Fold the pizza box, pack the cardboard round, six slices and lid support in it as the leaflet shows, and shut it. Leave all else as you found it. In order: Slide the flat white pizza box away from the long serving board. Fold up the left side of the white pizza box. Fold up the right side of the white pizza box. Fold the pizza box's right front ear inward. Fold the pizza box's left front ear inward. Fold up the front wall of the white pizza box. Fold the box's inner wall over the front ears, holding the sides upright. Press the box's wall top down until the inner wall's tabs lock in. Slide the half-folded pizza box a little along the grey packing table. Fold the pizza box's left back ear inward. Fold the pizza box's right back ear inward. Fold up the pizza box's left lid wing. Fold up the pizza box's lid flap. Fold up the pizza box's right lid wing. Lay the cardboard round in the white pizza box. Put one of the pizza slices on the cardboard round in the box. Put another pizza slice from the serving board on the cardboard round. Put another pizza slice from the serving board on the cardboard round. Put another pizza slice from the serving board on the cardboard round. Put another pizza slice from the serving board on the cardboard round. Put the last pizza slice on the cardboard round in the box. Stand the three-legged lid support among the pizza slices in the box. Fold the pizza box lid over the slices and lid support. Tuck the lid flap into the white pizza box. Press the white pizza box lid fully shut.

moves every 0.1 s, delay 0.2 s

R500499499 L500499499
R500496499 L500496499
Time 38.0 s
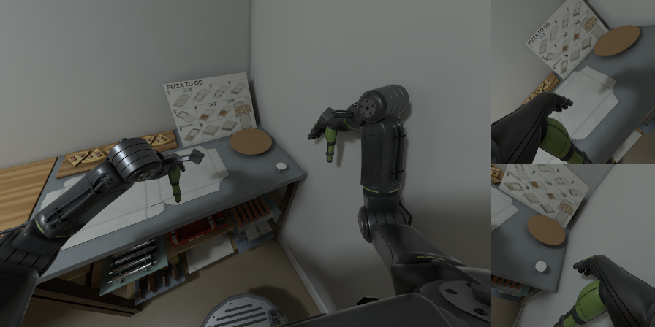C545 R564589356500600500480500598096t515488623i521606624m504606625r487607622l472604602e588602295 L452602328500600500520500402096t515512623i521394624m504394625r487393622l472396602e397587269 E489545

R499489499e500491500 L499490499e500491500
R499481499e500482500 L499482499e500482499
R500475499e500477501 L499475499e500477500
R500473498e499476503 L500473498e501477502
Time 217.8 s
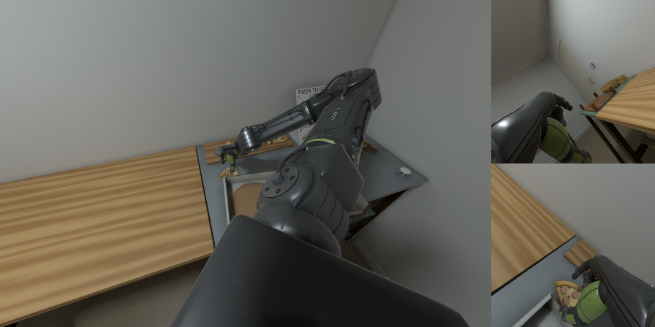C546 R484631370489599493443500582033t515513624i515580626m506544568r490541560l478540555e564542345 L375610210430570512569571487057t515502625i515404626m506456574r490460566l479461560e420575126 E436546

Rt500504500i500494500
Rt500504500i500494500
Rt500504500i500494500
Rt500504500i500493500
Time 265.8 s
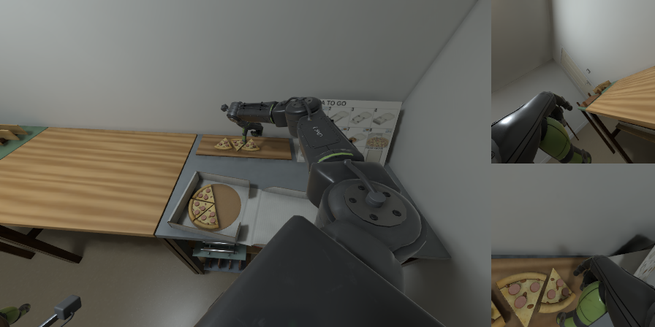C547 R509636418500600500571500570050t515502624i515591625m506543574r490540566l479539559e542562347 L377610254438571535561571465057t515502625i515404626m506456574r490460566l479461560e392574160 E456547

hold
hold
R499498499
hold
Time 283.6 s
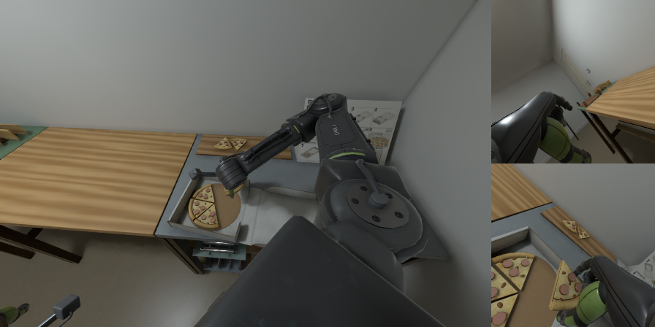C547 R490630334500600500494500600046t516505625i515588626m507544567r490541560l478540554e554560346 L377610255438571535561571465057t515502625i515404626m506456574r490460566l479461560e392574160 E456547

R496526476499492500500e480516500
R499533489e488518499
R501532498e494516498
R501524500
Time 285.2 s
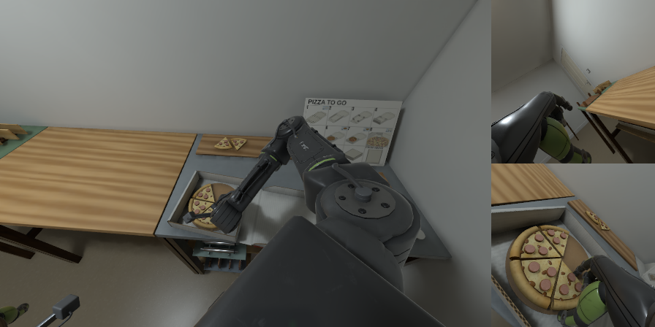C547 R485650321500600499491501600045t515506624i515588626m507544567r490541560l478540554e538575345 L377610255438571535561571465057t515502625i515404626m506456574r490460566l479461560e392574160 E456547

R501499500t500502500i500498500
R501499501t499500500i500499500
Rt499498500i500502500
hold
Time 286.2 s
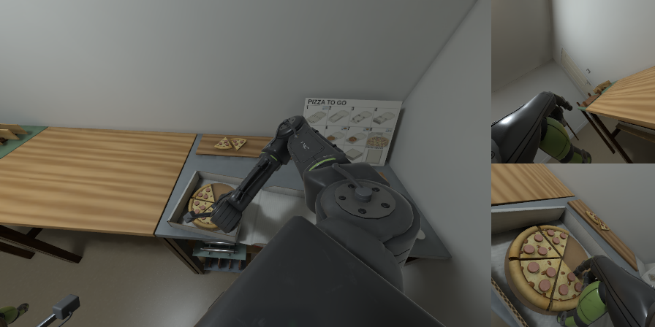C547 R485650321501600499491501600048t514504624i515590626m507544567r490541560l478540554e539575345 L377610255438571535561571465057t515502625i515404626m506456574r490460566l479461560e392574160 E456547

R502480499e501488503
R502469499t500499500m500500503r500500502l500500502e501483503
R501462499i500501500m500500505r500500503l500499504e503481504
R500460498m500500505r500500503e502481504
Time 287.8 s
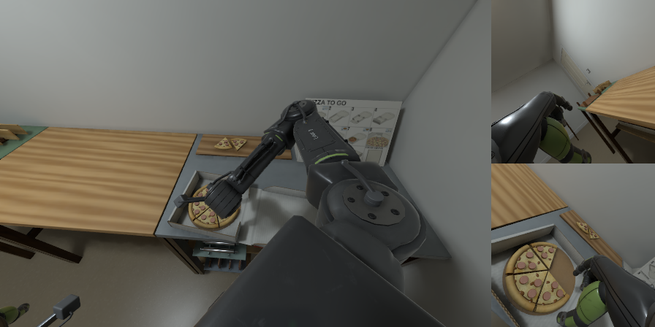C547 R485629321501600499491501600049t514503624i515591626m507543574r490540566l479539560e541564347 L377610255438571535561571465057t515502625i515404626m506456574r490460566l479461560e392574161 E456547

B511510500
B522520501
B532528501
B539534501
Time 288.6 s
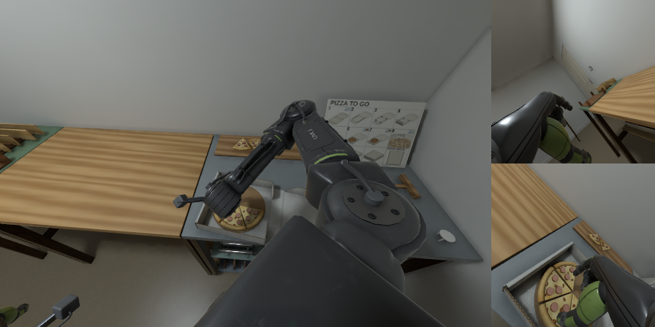C547 R486629321501600499491501600049t514503624i515591626m507543574r490540566l479539560e542564347 L377610255439571535561571465057t515502625i515404626m506456574r490460566l479461560e393574160 E456547

B515513500
hold
hold
hold
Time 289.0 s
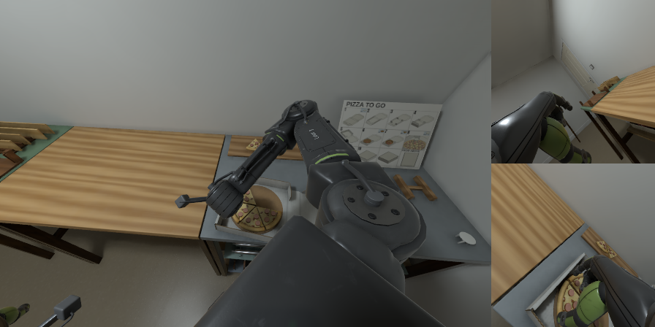C547 R487629320501600499491501600049t514503624i515591626m507543574r490540566l479539560e544564347 L379610255439571535561571465057t515502625i515404626m506456574r490460566l479461560e394574161 E456547

hold
hold
hold
hold
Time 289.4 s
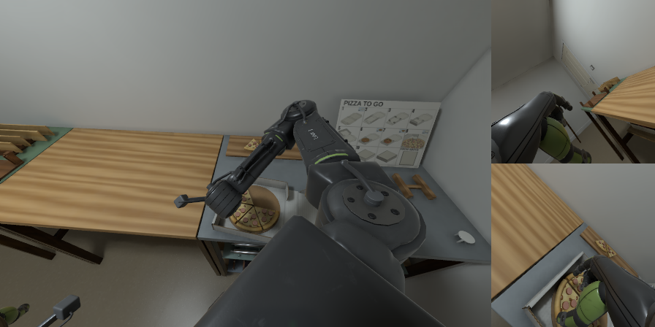C547 R485629321501600499491501600049t514503624i515591626m507543574r490540566l479539560e541564347 L377610255438571535561571465057t515502625i515404626m506456574r490460566l479461560e392574161 E456547

hold
hold
hold
E494500
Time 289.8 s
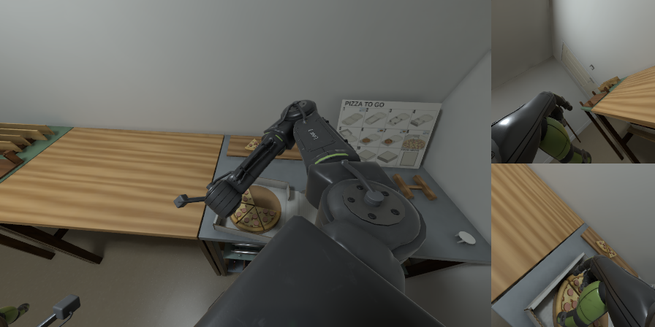C547 R485629321500600499491501600049t514503624i515591626m507543574r490540566l479539560e541564347 L377610255438570535561571465057t515502625i515404626m506456574r490460566l479461560e392574160 E456547

E476500
E455500
E447500
E460499
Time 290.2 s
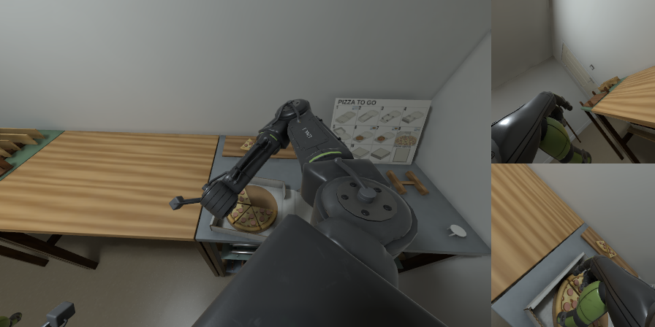C547 R477629319501600499482501598049t514503624i515591626m507543574r490540566l479539560e530564350 L375610244436571530564571470057t515502625i515404626m506456574r490460566l479461560e398574151 E451547

hold
hold
hold
hold
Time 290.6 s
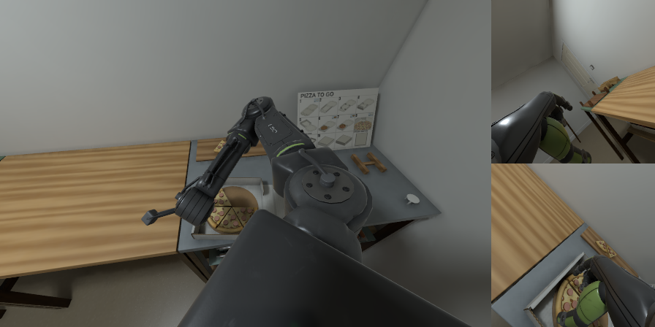C547 R465629314501600500469501595049t514503624i515591626m507543574r490540566l479539560e513564352 L374610226432571521567571479057t515502625i515404626m506456574r490460566l479461560e409574137 E443547

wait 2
R505499521500497500500
R510499543501493499500
R514499552501492499500
R514500552501492499500
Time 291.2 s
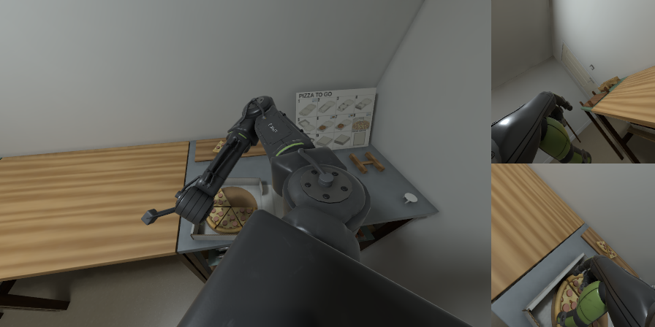C547 R467629324502600500464500593049t515503624i515591626m507543574r490540566l479539560e525561355 L374610226432571521567571479057t515502625i515404626m506456574r490460566l479461560e410574137 E443547

R512500552501492499500
R511500552502492499500
R511498552502492499500
R511498551501493499500
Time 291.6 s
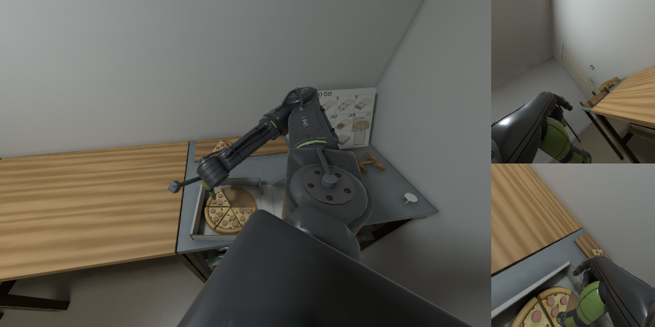C547 R471630344504600501454500589049t515503624i515591626m507543574r490540566l479539560e548557352 L374610226432570521567571479057t515502625i515404626m506456574r490460566l479461560e409574137 E443547

R512498550501493499500
R512498550502492499500
R512498550502492499500
R511499551502492499500
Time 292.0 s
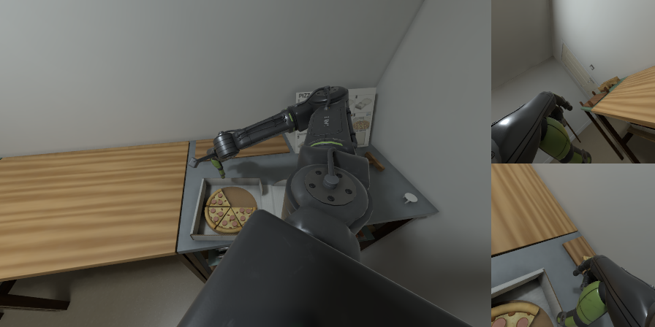C547 R475630367505600504444500583049t515503624i515591626m507543574r490540566l479539560e560555348 L374610226432571521567571479057t515502625i515404626m506456574r490460566l479461560e409574137 E443547

R511499551502492499500
R512499551502492499500
R512500550502492499500
R511501549501492498500e486498507
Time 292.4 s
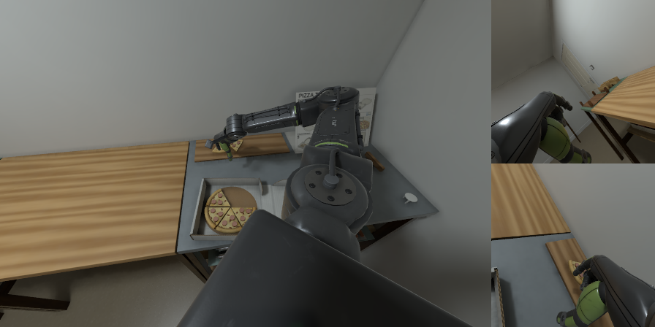C547 R480630390507600506434500575049t515503624i515591626m507543574r490540566l479539560e562555348 L374610226432571521567571479057t515502625i515404626m506456574r490460566l479461560e409574137 E443547

R511500550501492498500e481497509
R510500550502493499500e477499509
R510508543503494499500
R509515532502495499500
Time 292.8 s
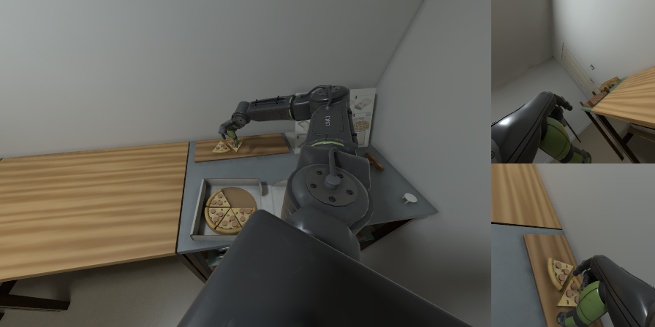C547 R485631416508599508425501566049t515503624i515591626m507543574r490540566l479539560e553554351 L374610226432571520567571479057t515502625i515404626m506456574r490460566l479461560e409574137 E443547

R506512517501497499500
hold
hold
hold
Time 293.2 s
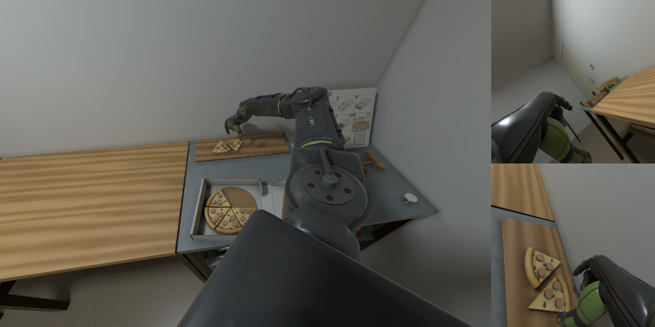C547 R487636425509599510422501563049t515503624i515591626m507543574r490540566l479539560e546557352 L374610225432571520567571479057t515502625i515404626m506456574r490460566l479461560e409574137 E443547

hold
hold
R500499498
R499498497
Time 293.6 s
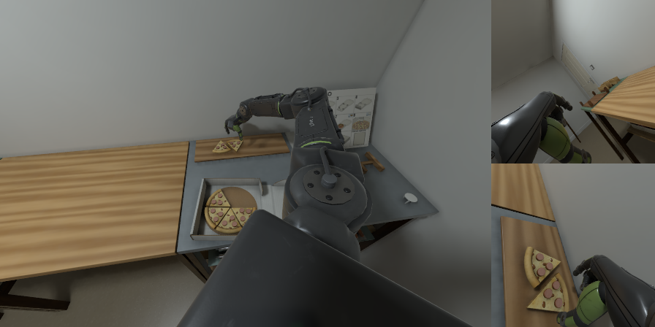C547 R487636425509599511422500563049t515503624i515591626m507543574r490540566l479539560e546557352 L374610226432571520567571479057t515502625i515404626m506456574r490460566l479461560e409574137 E443547

hold
hold
hold
R501512500t501495500i500505500
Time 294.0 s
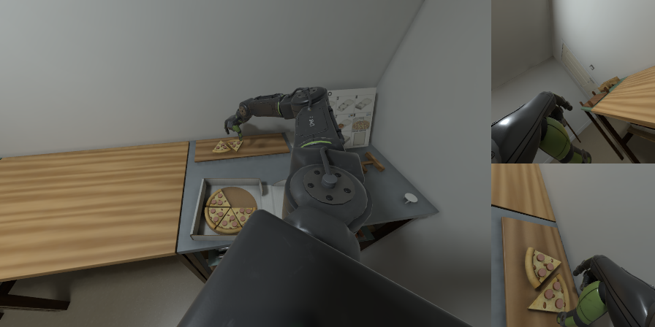C547 R487636425509599510422500563049t515503624i515591626m507543574r490540566l479539560e547557352 L374610226432570520567571479057t515502625i515404626m506456574r490460566l479461560e409574137 E443547

R501525501
R500525500
R500518500501501500500t500498500
R500513499
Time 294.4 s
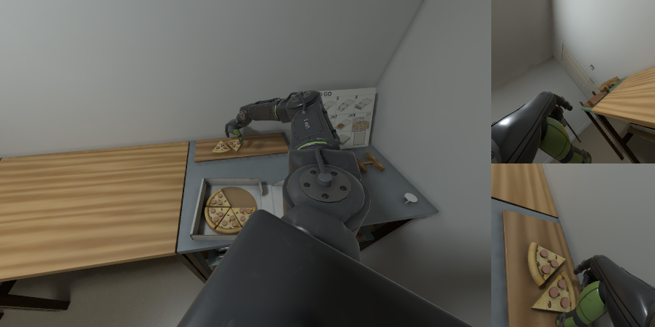C547 R487645425509599510422501563056t515498624i515596626m507543574r490540566l479539560e543561353 L374610226432571520567571479057t515502625i515404626m506456574r490460566l479461560e409574137 E443547

R500510498
R501505498
hold
hold
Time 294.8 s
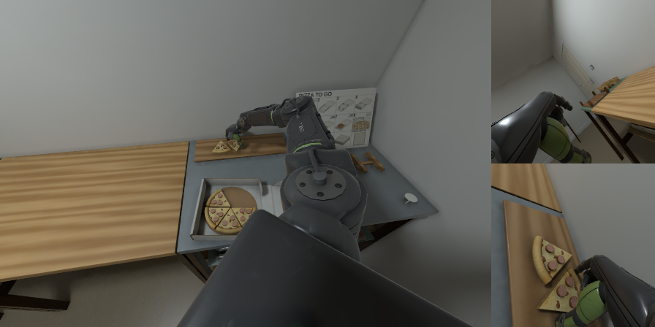C547 R487649425509599511423500563057t515498624i515596626m507543574r490540566l479539560e541564353 L374610226432570520567571479057t515502625i515404626m506456574r490460566l479461560e409574137 E443547

R500499499t500505500i500496500
R500500499
R500500499
Rt500505500i500496500
Rt500505500i500496500
Rt500505500i500496500
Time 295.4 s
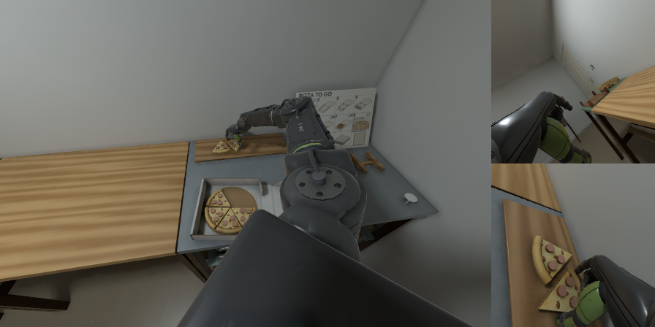C547 R487649426509599511423500563050t515502624i515592625m507543574r490540566l479539560e541564353 L374610226432571520567571479057t515502625i515404626m506456574r490460566l479461560e409574137 E443547

Rt500505500i500495500
R500502498t500504500i500497500
R500503498t501506501i501495501m500500498r500500498l500500498
Rt501507501i501494501m500500497r500500497
Rm500500497l501500497
R501500498m500500497r500500497
R501496498m500500497l501501498
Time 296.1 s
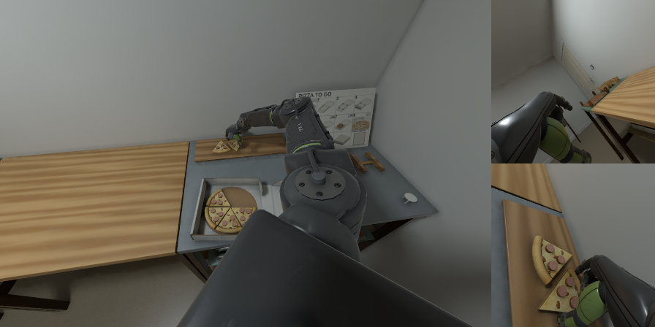C547 R487649426509599511423500563049t514503624i515591625m507543572r490540564l478539558e540564353 L374610226432570521567571479057t515502625i515404626m506456574r490460566l479461560e409574137 E443547

R500489498
R499480498r500501498l500501498
R500467497
R501459493e518479498
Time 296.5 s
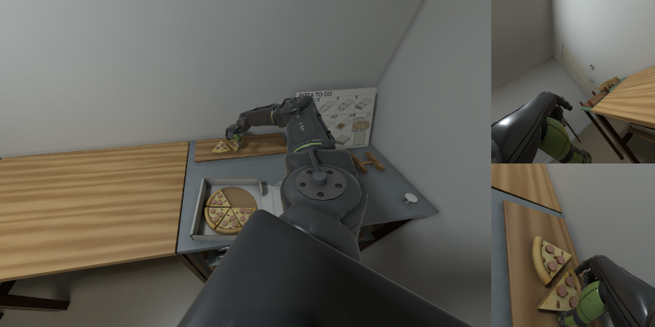C547 R487647425509599511423500563047t515505625i515590626m507543568r490540562l479540556e543562352 L374610226432571520567571479057t515502625i515404626m506456574r490460566l479461560e409574137 E443547

R503466477499502500500
R503479459499504500500
R503489449500505500500
R502495446500505500500
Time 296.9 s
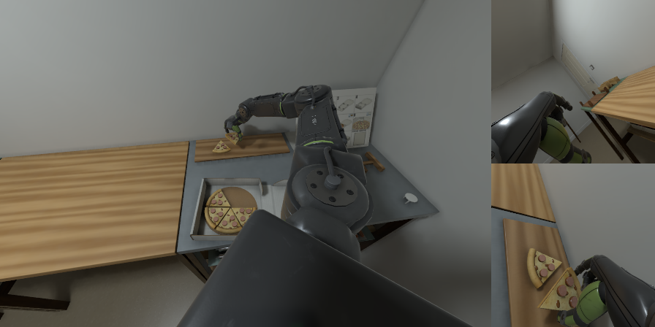C547 R488632416509599510424500565047t515505625i515590626m507543568r491541560l479540554e555554350 L374610226432571520567571479057t515502625i515404626m506456574r490460566l479461560e409574137 E443547

R502497446500505500500
R503499444499505500500
R502499444499505500500
R502499445499505500500m500501499
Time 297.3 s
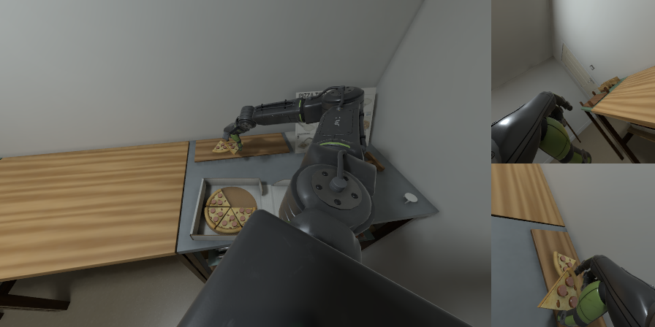C547 R489631395510599510429500570046t515505625i515590626m507543568r491541560l479540554e568554344 L374610226432570520567571479057t515502625i515404626m506456574r490460566l479461560e409574137 E443547

R503499445499506500500
R504500445500506500500
R503500445500505499500
R501502448499505499500
